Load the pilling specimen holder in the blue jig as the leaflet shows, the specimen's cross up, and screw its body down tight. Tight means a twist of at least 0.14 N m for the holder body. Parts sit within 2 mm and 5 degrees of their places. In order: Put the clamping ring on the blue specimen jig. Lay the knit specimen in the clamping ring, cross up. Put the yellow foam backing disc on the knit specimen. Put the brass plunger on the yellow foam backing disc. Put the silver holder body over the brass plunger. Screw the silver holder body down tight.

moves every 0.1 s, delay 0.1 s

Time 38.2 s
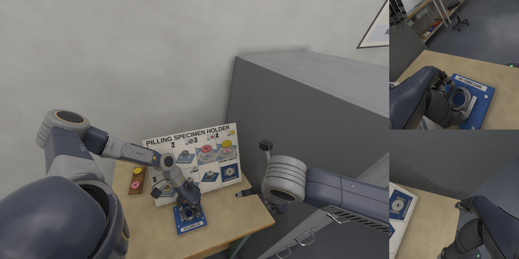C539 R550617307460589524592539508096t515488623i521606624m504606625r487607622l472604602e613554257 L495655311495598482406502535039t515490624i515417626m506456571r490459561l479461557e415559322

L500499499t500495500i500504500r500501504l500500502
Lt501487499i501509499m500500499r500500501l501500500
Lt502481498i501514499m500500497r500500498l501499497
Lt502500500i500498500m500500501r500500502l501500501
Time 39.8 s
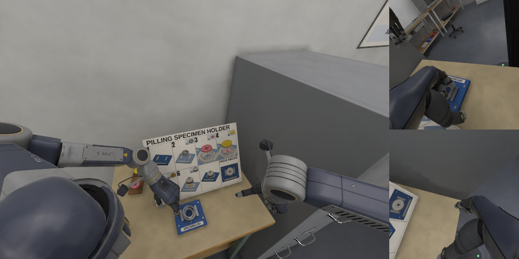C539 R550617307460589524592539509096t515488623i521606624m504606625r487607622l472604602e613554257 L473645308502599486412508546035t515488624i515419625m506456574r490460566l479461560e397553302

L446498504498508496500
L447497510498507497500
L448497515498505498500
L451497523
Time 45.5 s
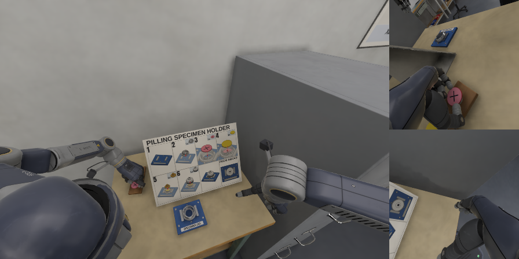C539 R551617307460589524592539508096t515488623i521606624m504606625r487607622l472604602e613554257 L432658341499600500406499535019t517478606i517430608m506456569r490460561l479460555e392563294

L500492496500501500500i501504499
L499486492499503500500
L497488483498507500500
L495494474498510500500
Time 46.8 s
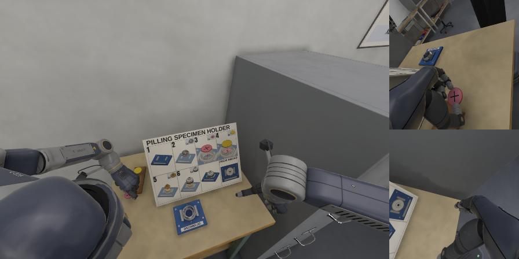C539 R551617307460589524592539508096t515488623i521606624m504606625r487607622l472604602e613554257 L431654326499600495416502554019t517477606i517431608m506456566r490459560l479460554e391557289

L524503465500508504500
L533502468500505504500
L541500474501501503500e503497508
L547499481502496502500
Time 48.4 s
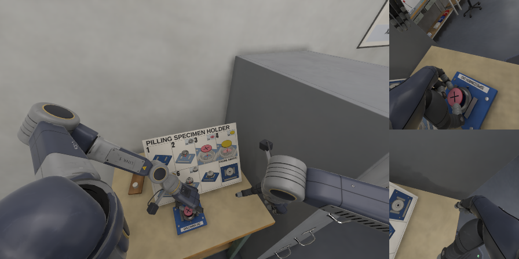C539 R550617307460589524592539508096t515488623i521606624m504606625r487607622l472604602e612554257 L495654311499600500403499524019t517477607i517431607m506456566r490458559l478460553e412553319

L500499499
L500500499
L500505500
L500510500500499500500
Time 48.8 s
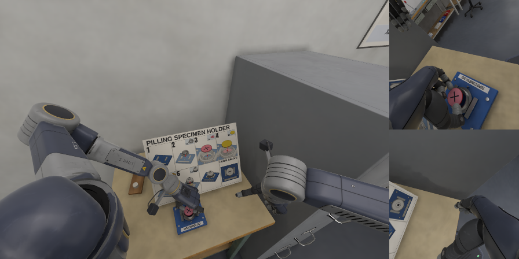C539 R550617307460589524592539508096t515488623i521606624m504606625r487607622l472604602e613554257 L496654311500600500403500524019t517477607i517431607m506456566r490458559l478460553e412553319

L500507500
hold
hold
Lt500499500i500502500
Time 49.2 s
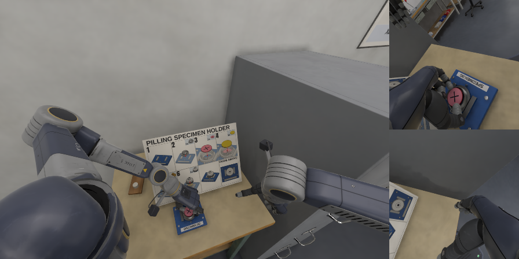C539 R550617307460589524592539508096t515488623i521606624m504606625r487607622l472604602e613554257 L496657311500600500403500523019t517477607i517431607m506456566r490458559l478460553e412555320

Lt500500499i500501500
Lt500502500i500498500
Lt500503500i500497500
Lt499505500i499495500
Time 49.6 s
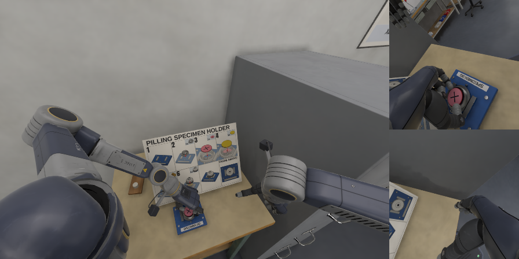C539 R550617307460589524592539508096t515488623i521606624m504606625r487607622l472604602e613554257 L495657311500600500403500523020t517478607i517430607m506456566r490458559l478460553e412555320

Lt499507501i499492500m500500502r500500502l500500502
Lt499506501i499492500m500500505r500500503
Lt500502500i500496500m500500506r500500504
Li500499500m500500505l500500502
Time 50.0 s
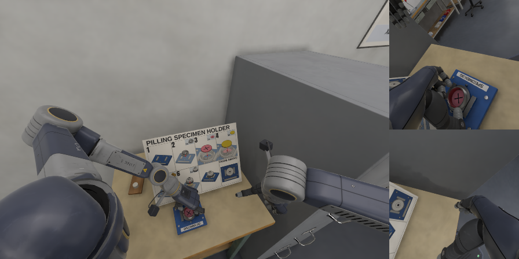C539 R550617307460589524592539508096t515488623i521606624m504606625r487607622l472604602e613554257 L495657311500600500403500523031t516485608i516422607m506456569r490459561l478460555e412555320

Lm500500503r500500502
Lm500500502r500500502l500500502
L500499499
Lr500500502l500500502
Lr500501501
Lr500501501l501500501
Lr500501501
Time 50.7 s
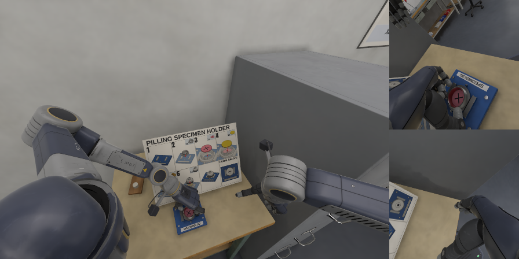C539 R550617307460589524592539508096t515488623i521606624m504606625r487607622l472604602e613554257 L495657311500600500403500523030t516484607i516422607m506456574r490459565l478460558e412555320

Ll501501501
L499493499
L497481499
L489477498498501500500
L475481498496503499500
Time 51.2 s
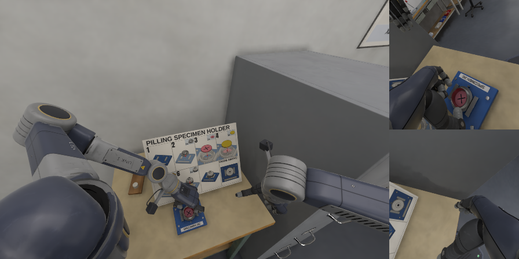C539 R550617307460589524592539508096t515488623i521606624m504606625r487607622l472604602e613554257 L494652311500600500403500523030t516484607i516422607m506456574r490460566l479461559e411552318

L464485497494505498500
L458487496493506497500
L455489497493508498500
L452490499493509498500e483505465
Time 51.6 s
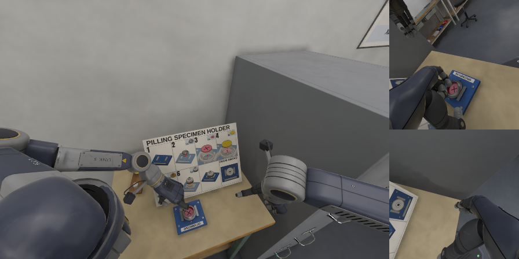C539 R550617307460589524592539509096t515488623i521606624m504606625r487607622l472604602e613554257 L479645310503600491405505530030t516484607i516422607m506456574r490460566l479461559e396555300

L449490502493509499500
L447491504493510499500
L446491508494510500500
L446492513495509500500
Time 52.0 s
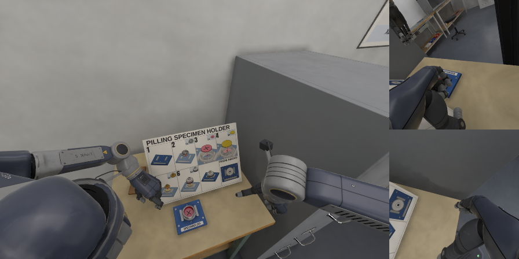C539 R550617307460589524592539508096t515488623i521606624m504606625r487607622l472604602e613554257 L456641311504598481410512543030t516484607i516422607m506456574r490460566l479461559e390555287

L449493520497508501500
L454493527500505501500
L461494535502501501500
L468496543505497501500
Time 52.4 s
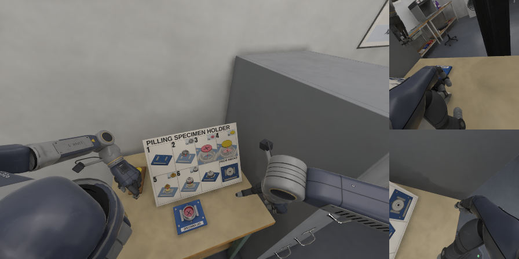C539 R551617307460589524592539508096t515488623i521606624m504606625r487607622l472604602e613554257 L435638321503598478414513550030t516484607i516422607m506456574r490460566l479461559e390554287

L476499548507493502500
L484500551508490503500
L490503552509487503500
L494507552510485503500
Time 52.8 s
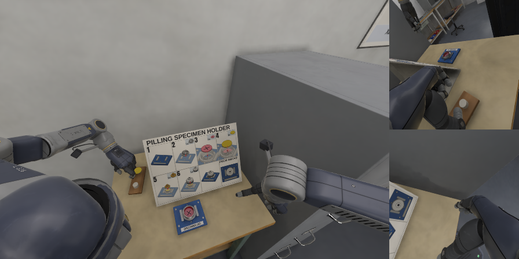C539 R551617307460589524592539508096t515488623i521606624m504606625r487607622l472604602e613554257 L426637343503599488409507540030t516484607i516422607m506456574r490460566l479461559e393557294

L496511545509487503500
L497515534506490503500
L497513520504493503500
L499506508
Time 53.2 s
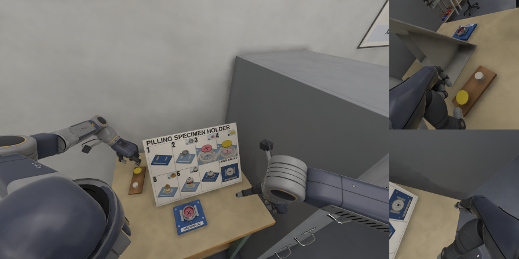C539 R551617307460589524592539508096t515488623i521606624m504606625r487607622l472604602e613554257 L424643361501600499403501524030t516484607i516422607m506456574r490460566l479461559e396562301

hold
hold
L500499498
hold
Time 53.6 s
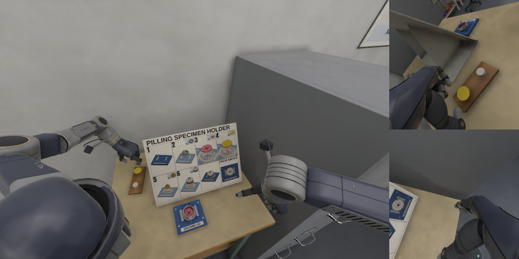C539 R551617307460589524592539508096t515488623i521606624m504606625r487607622l472604602e613554257 L423644362500600500403500523030t516484607i516422607m506456574r490460566l479461559e397563302

L501501499
L506507498
L511515496
L513521495
L511523496
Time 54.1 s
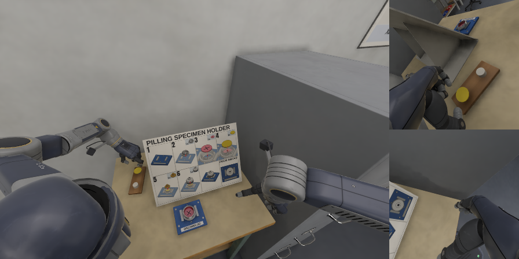C539 R551617307460589524592539508096t515488623i521606624m504606625r487607622l472604602e613554257 L425647361500600500403500523030t516484607i516422607m506456574r490460566l479461559e397565302

L507522497500500499500
L502519498
L500511498
hold
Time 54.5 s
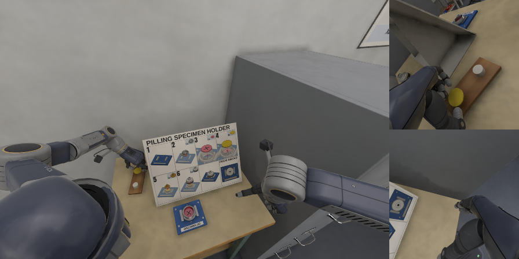C539 R551617307460589524592539508096t515488623i521606624m504606625r487607622l472604602e613554257 L428657360500600500403501523030t516484607i516422607m506456574r490460566l479461559e398571303

L501498499
L501498499
hold
hold
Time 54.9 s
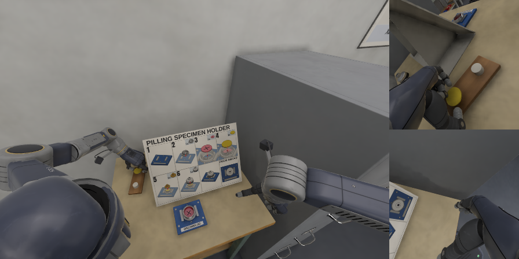C539 R551617307460589524592539508096t515488623i521606624m504606625r487607622l472604602e613554257 L429658361500600500403500523030t516484607i516422607m506456574r490460566l479461559e398571303

Lt500495499i500505500
hold
Li501505500
Lt501496500i501505500
Li501505500
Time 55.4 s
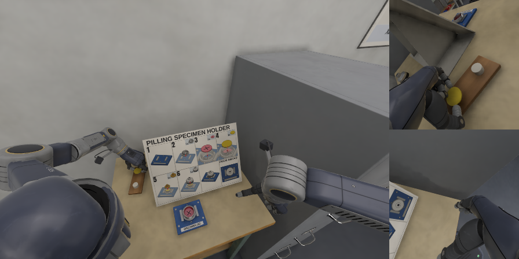C539 R551617307460589524592539508096t515488623i521606624m504606625r487607622l472604602e613554257 L429658361500600500403500523023t516480606i517427607m506456574r490460566l479461559e398571303

Li501505500
Lt500501500i500501500
Lt500499499i500502499m500500497r500500497l500500498
hold
Lt500496499i500504499m500500497r500500497l501500497
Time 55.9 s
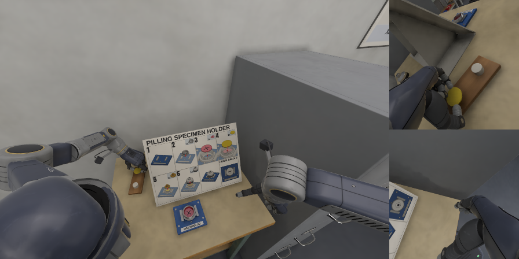C539 R551617307460589524592539508096t515488623i521606624m504606625r487607622l472604602e613554257 L429658361500600500403500523021t517479606i517430608m506456572r490460565l479461558e398571304

Lm500500497r500500497
L500495498m500500497r500500497l500500498
L500487497m500500497l500500498
L499482490499503499500m500500497r500499498l500499498
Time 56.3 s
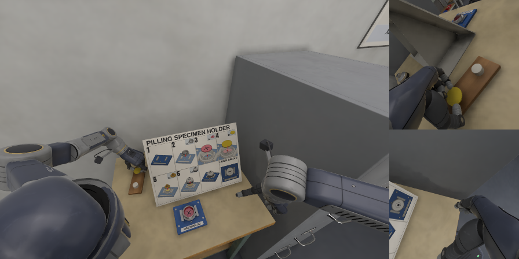C539 R551617307460589524592539508096t515488623i521606624m504606625r487607622l472604602e613554257 L428657360500600500403500523020t517478606i517430608m506456569r490460561l479461556e398571303

L497482478497507498500
L495486472497509499500
L496492471497509499500
L498496479497506499500r499499499
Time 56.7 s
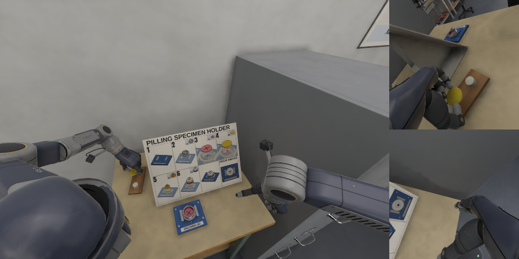C539 R551617307460589524592539508096t515488623i521606624m504606625r487607622l472604602e613554257 L427650351502600497406503533020t517478606i517430608m506456566r491459560l479460554e395566299

L500498490
L501499497499501500500
hold
hold
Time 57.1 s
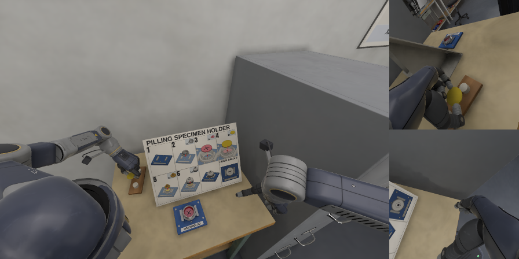C539 R551617307460589524592539508096t515488623i521606624m504606625r487607622l472604602e613554257 L427650348502600494407504536020t517478606i517430608m506456566r490459559l479460554e394565297

L500498487499504500500
L500498473498508501500
L502498461498511502500
L506498454497513502500
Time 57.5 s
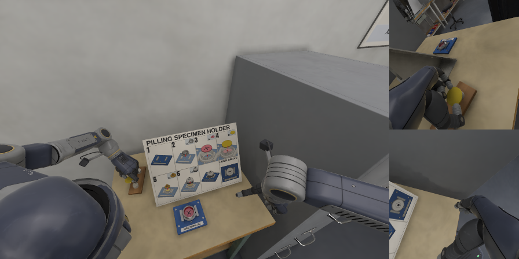C539 R551617307460589524592539508096t515488623i521606624m504606625r487607622l472604602e613554256 L427649340501600492410504544020t517478606i517430608m506456566r490459559l479460554e393563295

L512499451498513503500
L519500452499512504500
L527501457500509504500
L535501463502506504500
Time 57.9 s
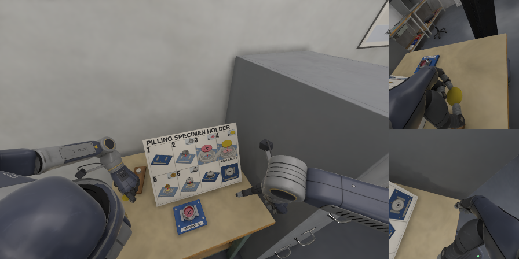C539 R551617307460589524592539508096t515488623i521606624m504606625r487607622l472604602e613554257 L433649320494599490420501560020t517478606i517430608m506456566r490459559l479460554e390557288

L541501471503501503500
L546501478503497502500
L549502486503494500500e505504515
L551502492503492499500t499498499i501504498e506508519
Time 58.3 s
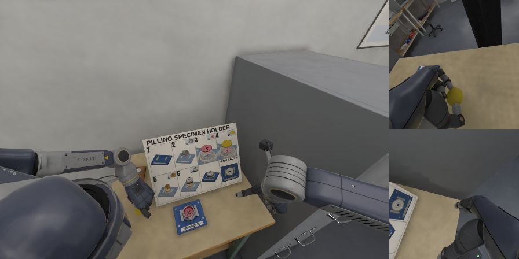C539 R551617307460589524592539508096t515488623i521606624m504606625r487607622l472604602e613554257 L451650309489599495420494560019t517477606i517430608m506456566r490459559l479460554e391554289

L552501497503489498500e509509523
L552501501503488497500e510508525
L550501504503487497500e513508527
L548502505503486496500
